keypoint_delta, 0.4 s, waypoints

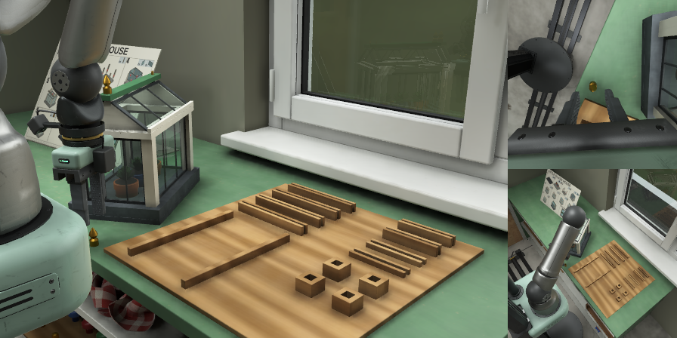R -271 369 871, 0 100 -1, 28 1 96, 40. Camera 1209, 0 32 95, 100 0 0

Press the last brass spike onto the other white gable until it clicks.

R500504499500500502500499502
